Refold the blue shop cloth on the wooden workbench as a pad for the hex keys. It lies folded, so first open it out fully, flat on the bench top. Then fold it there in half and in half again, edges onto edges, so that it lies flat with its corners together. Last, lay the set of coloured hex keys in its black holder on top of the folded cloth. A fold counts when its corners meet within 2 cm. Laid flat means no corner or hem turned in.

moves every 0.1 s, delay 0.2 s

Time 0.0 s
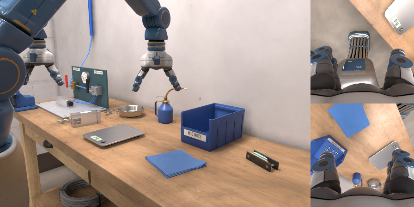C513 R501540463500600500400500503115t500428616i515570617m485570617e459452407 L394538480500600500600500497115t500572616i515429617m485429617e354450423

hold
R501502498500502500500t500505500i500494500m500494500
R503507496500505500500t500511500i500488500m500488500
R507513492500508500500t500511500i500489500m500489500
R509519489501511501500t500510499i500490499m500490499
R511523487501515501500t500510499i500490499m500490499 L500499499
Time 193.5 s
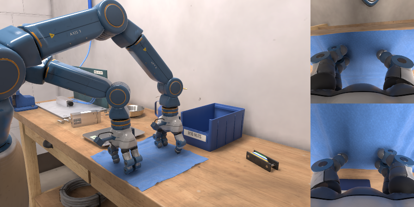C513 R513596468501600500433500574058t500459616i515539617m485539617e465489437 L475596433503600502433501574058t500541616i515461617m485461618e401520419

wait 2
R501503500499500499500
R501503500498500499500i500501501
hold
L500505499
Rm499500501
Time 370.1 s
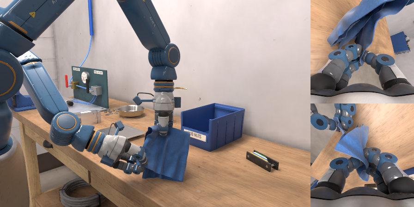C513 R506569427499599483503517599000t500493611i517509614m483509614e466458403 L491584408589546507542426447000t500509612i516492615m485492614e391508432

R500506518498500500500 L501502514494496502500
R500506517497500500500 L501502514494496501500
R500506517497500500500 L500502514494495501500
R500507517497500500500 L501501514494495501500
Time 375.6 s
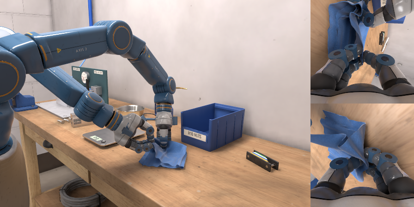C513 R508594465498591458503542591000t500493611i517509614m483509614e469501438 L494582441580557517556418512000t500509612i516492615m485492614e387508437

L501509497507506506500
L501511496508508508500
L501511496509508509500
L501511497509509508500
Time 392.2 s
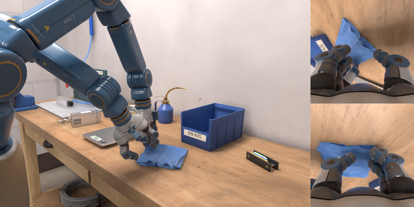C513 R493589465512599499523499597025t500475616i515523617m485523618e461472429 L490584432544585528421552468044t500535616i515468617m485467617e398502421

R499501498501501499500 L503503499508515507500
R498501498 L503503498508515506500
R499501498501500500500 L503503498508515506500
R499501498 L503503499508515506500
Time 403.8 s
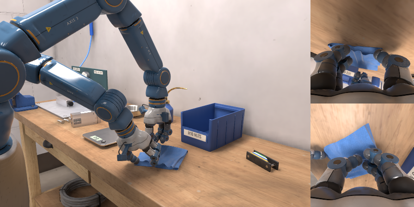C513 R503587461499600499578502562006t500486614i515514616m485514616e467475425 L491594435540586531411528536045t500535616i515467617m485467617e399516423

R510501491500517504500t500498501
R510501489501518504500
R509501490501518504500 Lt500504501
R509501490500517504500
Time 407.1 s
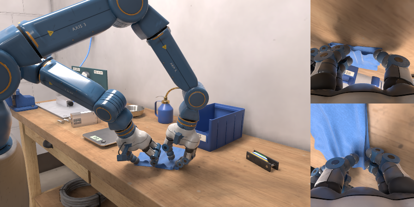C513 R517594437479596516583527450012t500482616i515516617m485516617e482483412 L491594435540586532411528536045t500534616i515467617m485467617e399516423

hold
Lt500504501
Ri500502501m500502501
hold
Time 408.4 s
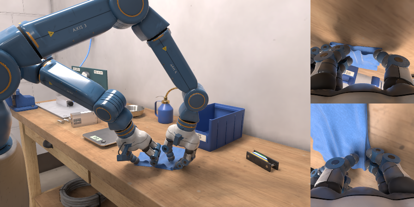C513 R518595437478596516583527450012t500482616i515517617m485517617e482484412 L491594435540586532411528536044t500534616i515467617m485467617e399516423

R503500499
R503500500
R502501500
hold
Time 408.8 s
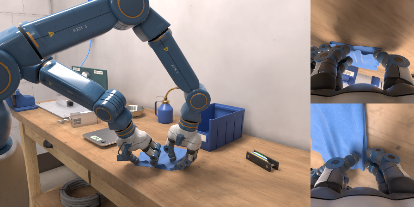C513 R519595437478596516583527450012t500482616i515517617m484517617e483484412 L491594435540586532411528536045t500534616i515467617m485467617e399516423

R501500500m501500500
hold
Lt500505501
L500500500
L500495500
L500490499t500504501
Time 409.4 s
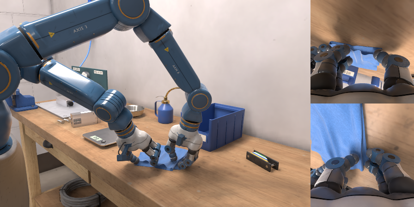C513 R519595437478596516583527450012t500482616i515517617m485517617e483485412 L491594435540586532411528536045t500535616i515467617m485467617e399516423

L500487497t500499500
L499488495t500497499
L499489495t500496499
L499493497
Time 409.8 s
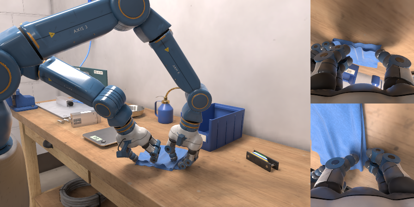C513 R520595437478596516583527450012t500482616i515517617m485517617e483484412 L491590434540586531411528536048t500538617i515467617m485467617e398512424

hold
L500499500
hold
hold
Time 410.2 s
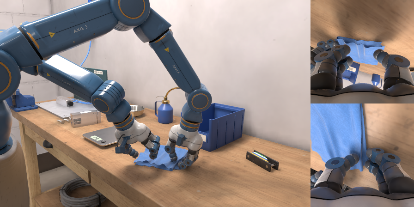C513 R520595437478596516583527450012t500482616i515517617m485517617e483484412 L491587433540586531411528536045t500535616i515467617m485467617e398511424

hold
L500499500
hold
L500499499
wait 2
L493499505
L485499510
L479499515
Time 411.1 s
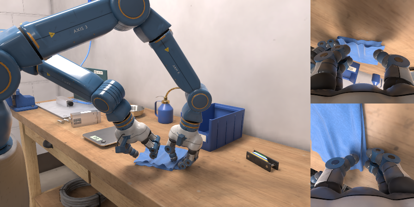C513 R520595437478596516583527450012t500482616i515517617m485516617e483484412 L490587434540586531411528536045t500535616i515467617m485467617e397510425

L475499517
L474500518
L474501518
L474503519
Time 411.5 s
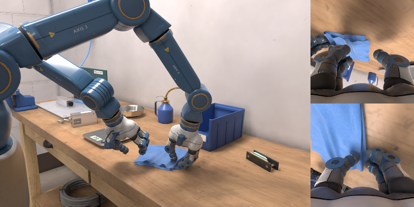C513 R520595437478596516583527450012t500482616i515517617m485516617e483484412 L479586441541586531411529536045t500535616i515467617m485467617e389504434

L475505519
L475506519
L476506518
L481505514
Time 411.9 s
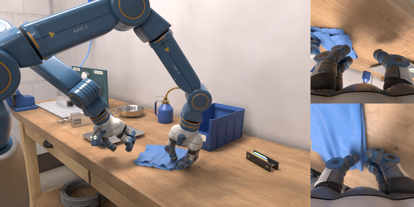C513 R520595437478596516583527450012t500482616i515517617m485516617e483485412 L468589450541586531411529536045t500535616i515467617m485467617e381501442

L487504509
L494501505
hold
L500500500
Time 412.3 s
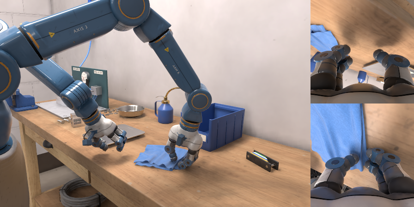C513 R520595437478596516583527450012t500482616i515517617m485516617e483484412 L462590454540586531411529536045t500535616i515467617m485467617e376500445

hold
L501500499
L504499493505499500500
L509498487510498499500
L513498482513498499500
L515498479515497499500
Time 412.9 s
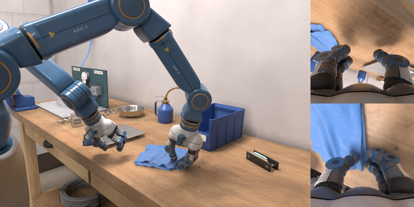C513 R519595437478596516583527450012t500482616i515517617m485516617e483484412 L463590453540584536411527537045t500535616i515467617m485467617e380499442

L515499478516497498500
L515501478516497498500
L515503477516497499500
L515505478516497499500
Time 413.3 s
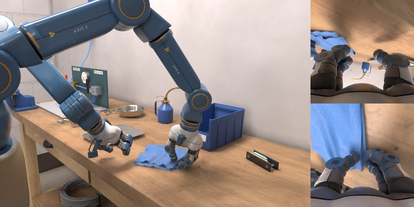C513 R520595437478596516583527450012t500482616i515517617m485516617e483484412 L470590444541573556410521539045t500535616i515467617m485467617e392501429

L512505482513498498500
L508503487509498499500
L504501494505499499500
hold
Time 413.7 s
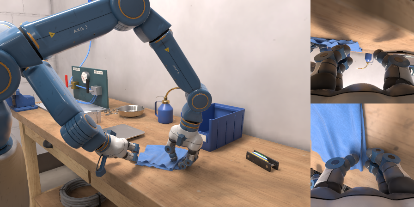C513 R520595437478596516583527450012t500482616i515517617m485516617e483484412 L476592435539558571409514539045t500535616i515467617m485467617e402508416

hold
R500493500t500497500i500503500m500503500 L499497499
R501486500 L498493498
R504484500500501499500t500492500i500508500m500509500 L496490498499500501500e496491505
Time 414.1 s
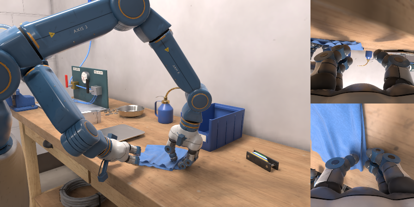C513 R520595437478596516583527450012t500482616i515517617m485517617e482484412 L476592434539556573409514539045t500535616i515467617m485467617e402508415

R508486499500503497500t500487500i500513500m500513500 L494490498497501501500e493489510
R516487500501507495500t500483500i500516500m500517500 L490491500494501501500e489487516
R524488500502511492500t500481500i500518501m500518501 L487491501492501501500e486483518
R529489500502512491500t500481500i500520501m500520501 L484492502491502501500
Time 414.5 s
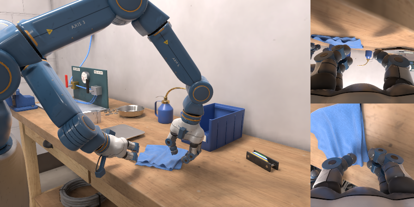C513 R523588437482597517582524447031t500472616i515525617m485525617e481479411 L474588433540559571409514539045t500535616i515467617m485467617e399503419

R531489500502512490500t500481500i500521500m500521500 L483492502490502501500
R532489499502513490500t500481500i500521500m500521500 L483492503490502501500
R531489500502513490500t500480499i500518499m500518499 L483492503490502501500
R531490500502513490500t500481499i500520499m500520499 L482493502490501501500
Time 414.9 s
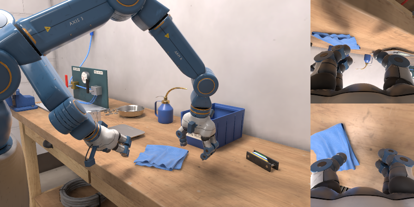C513 R536583437500598522573515434074t500451616i515547618m485547618e481478409 L467584434540569560410519539045t500535616i515467617m485467617e391495428

R532491500502513490500t500488500 L482493502490501502500
R536494500502512490500 L483494502490502502500
R540498500502512490500t500497500 L483495502491502501500
R542501500502512490500i500501500 L484496501491502501500e478494516
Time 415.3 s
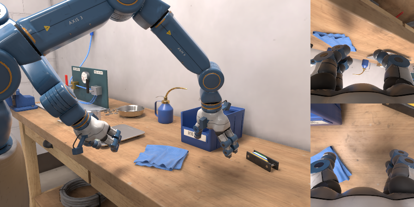C513 R550579437519596523560507420115t500431616i515569618m485569617e481480410 L459581435540578548410523538045t500535616i515467617m485467617e382489436

R543501500502511491500 L485496501491502501500
R541501500502511491500 L487496501493501501500
R536501501501510492500 L491496501495501501500
R527501500501507494500 L493498500496501501500
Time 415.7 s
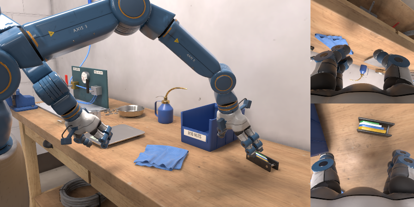C513 R569579437536591520546502411115t500429616i515571617m485571617e485491413 L452579436540584536411527538045t500535616i515467617m485467617e373486442

R517501500501505496500 L495499501497500500500
R508500500
hold
R500500499500500499500
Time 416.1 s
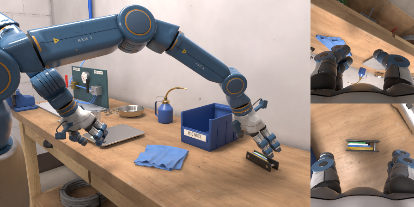C513 R579580437545588517536500407115t500429616i515571617m485571617e487498414 L449578436540586531411528537045t500535616i515467617m485467617e370485443

hold
hold
R502507502500499501500
R506515503499498502500
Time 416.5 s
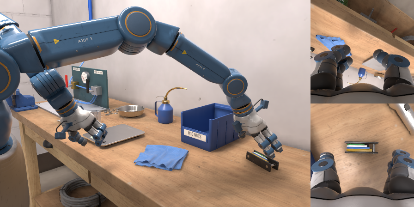C513 R580580436545587517536500407115t500429616i515571617m485571617e487498414 L449578436540586531411528537045t500535616i515467617m485467617e370485443

R508519503499498502500 L500500499
R508519503500498502500
R506517503
R506515503
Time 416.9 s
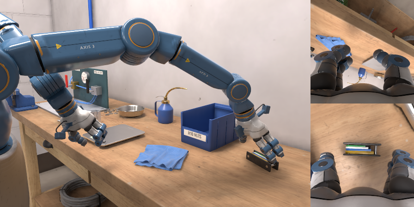C513 R582587438542589518538500408115t500429616i515571617m485571617e490510412 L449578436540586531411528537045t500535616i515467617m485467617e370485443

R507512502
R505511502
R503506501
R501501500
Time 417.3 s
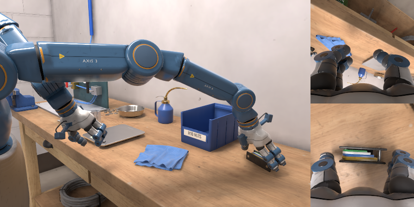C513 R585593439542589518539500408115t500429616i515571617m485571617e491522410 L449578436540586531411528537045t500535616i515467617m485467617e370485443

hold
Rt500501500i500497500m500496500
R500500500t500505500i500495500m500494500
Ri500495500
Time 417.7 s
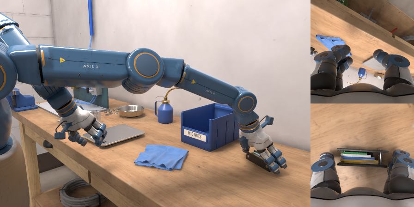C513 R585594439542589518539500408115t500429616i515570617m485570617e492523409 L449578436540586531411528537045t500535616i515467617m485467617e370485443

Rt500504500i500496500m500495500
Rt500504500i500496500m500495500
Rt500504500i500496500m500495500
Rt500502500i500496500m500501500
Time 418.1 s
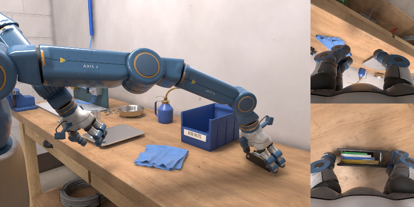C513 R585594439542589518539500408105t500435616i515563618m485562617e492523409 L449578436540586531411528537045t500535616i515467617m485467617e370485443

Rt500502501i500499501m500497501
Rt500510503i500493502m500491502
Rt500518503i500487502m500484502
Rt500520503i500484502m500483502
Rt500519502m500483502
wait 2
R498491498i500484502
R495483496
R489478496500499500500 L499499500
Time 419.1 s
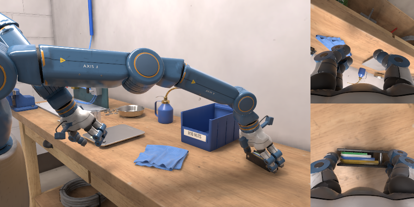C513 R585593439542589518539500408101t500438617i515561618m485561618e491520410 L449578436540586531411528537045t500535616i515467617m485467617e370485443

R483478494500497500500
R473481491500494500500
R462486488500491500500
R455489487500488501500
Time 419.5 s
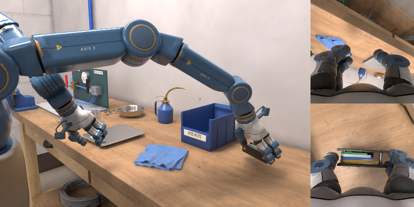C513 R578584436541589520544500410101t500439617i515561618m485561618e488499412 L449578436540586531411528537045t500535616i515467617m485467617e370485443

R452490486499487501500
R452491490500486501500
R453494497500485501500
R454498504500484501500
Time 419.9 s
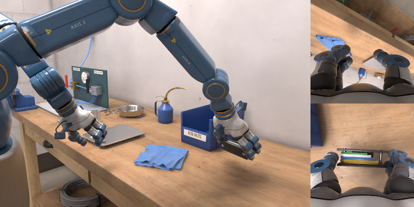C513 R557580431536589528561500420100t500439617i515561618m485561618e484477401 L449578436540586531411528537045t500535616i515467617m485467617e370485443

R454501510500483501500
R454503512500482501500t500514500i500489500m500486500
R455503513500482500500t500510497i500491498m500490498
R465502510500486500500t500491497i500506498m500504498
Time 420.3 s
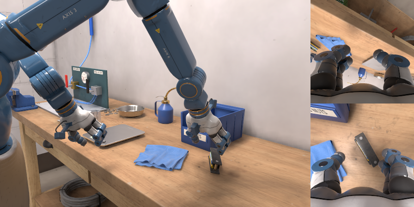C513 R536580435528589536579500439069t500455619i515547620m485546619e481469392 L449578436540586531411528537045t500535616i515467617m485467617e370485443

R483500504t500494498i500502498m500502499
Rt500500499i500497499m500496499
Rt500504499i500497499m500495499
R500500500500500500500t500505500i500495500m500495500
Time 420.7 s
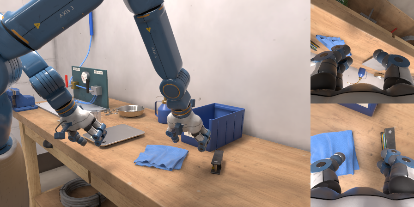C513 R527580438523589539586500449070t500453616i515546618m485544618e481468388 L449578436540586531411528537045t500535616i515467617m485467617e370485443

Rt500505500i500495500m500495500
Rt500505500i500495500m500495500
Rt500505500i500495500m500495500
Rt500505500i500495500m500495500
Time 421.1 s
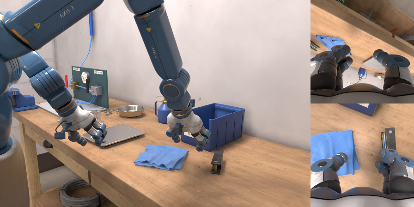C513 R527580438523589539586500449058t500459616i515541618m485538617e481468388 L449578436540586531411528537045t500535616i515467617m485467617e370485443

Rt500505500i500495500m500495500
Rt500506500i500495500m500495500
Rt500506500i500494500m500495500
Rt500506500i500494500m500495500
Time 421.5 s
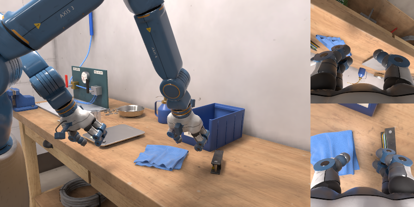C513 R527580438523589539586500449047t500465616i515536618m485533617e481468388 L449578436540586531411528537045t500535616i515467617m485467617e370485443

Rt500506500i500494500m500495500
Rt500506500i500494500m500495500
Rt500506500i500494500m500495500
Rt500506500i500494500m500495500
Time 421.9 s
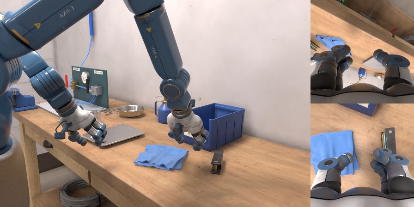C513 R527580438523589539586500449034t500472616i515529618m485528617e481468388 L449578436540586531411528537045t500535616i515467617m485467617e370485443

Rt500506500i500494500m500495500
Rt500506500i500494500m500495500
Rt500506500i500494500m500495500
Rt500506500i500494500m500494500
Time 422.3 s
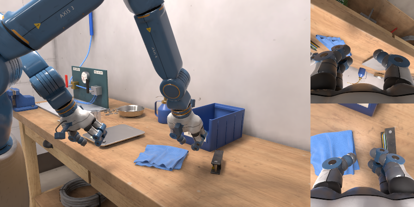C513 R527580438523589539586500449022t500478616i515523618m485522618e481468388 L449578436540586531411528537045t500535616i515467617m485467617e370485443

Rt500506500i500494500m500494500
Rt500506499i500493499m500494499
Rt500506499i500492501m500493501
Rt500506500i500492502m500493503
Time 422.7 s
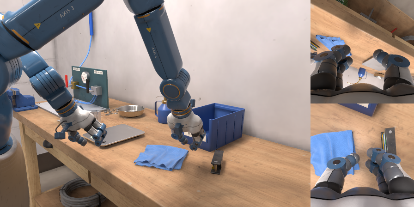C513 R527580438523589539586500449009t500485616i515517618m485517618e481468388 L449578436540586531411528537045t500535616i515467617m485467617e370485443

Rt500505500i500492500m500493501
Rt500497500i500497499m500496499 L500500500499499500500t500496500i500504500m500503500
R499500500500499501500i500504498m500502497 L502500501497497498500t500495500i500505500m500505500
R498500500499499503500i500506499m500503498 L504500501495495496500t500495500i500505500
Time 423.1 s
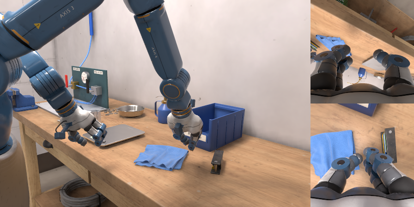C513 R527580438523589539586500449000t500490616i515509620m485511621e481468388 L449578436540586531411528536044t500534616i515468617m485468617e370485443

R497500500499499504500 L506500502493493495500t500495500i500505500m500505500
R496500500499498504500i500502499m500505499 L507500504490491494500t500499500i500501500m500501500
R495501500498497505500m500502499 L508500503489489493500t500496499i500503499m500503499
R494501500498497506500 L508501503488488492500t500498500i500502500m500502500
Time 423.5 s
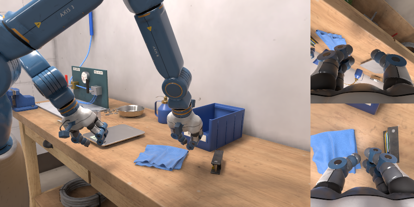C513 R525580438518591538587504451005t500485616i515514618m485512618e480467392 L451578437543587526410538523033t500529616i515473618m485472617e368487446

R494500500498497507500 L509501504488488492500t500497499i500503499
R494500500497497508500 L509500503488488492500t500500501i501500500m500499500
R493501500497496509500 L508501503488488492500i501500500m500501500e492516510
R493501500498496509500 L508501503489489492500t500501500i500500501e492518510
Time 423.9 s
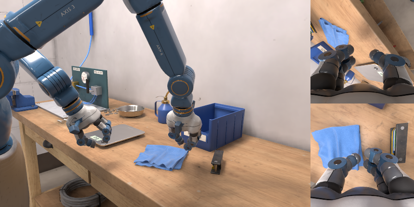C513 R523581438506593536589511455006t500485616i515514617m485513617e479468396 L455579439549585518414550498029t500526615i515475617m485474617e366492449

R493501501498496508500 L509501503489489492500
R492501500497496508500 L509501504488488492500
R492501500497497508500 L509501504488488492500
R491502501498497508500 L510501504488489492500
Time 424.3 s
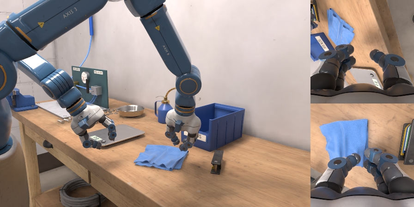C513 R520581438491594532589521460006t500485616i515514617m485513617e480470399 L459580440556582513423557472030t500527616i515474618m485474617e363500453

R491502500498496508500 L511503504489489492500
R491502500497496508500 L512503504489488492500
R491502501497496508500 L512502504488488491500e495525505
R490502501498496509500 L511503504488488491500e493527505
